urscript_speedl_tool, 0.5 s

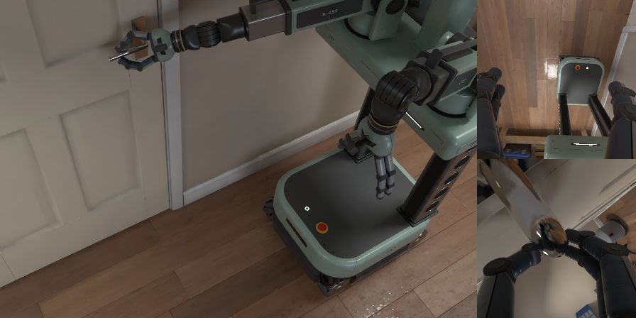R -246 1069 1132, -95 29 -8, 29 83 -48, 16, tips 0 -17 145, 12 16 147, -12 16 147. L 346 974 711, 0 100 0, -52 0 85, 126, tips 0 75 145, 12 -74 147, -12 -74 147. Camera 2091, 6 80 59, 100 -7 0

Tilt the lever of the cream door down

speedl(in_tool([0.000, 0.000, 0.000, 0.00, 0.00, 0.00]), a=5) # right
rq_move(236) # right
set_thumb([0.000, -0.004, 0.000]) # right
set_index([0.000, -0.014, 0.000]) # right
set_middle([0.000, -0.003, -0.001]) # right
speedl(in_tool([0.000, 0.000, 0.000, 0.00, 0.00, 0.00]), a=5) # left
rq_move(0) # left
set_thumb([0.000, 0.000, 0.000]) # left
set_index([0.000, 0.000, 0.000]) # left
set_middle([0.000, 0.000, 0.000]) # left
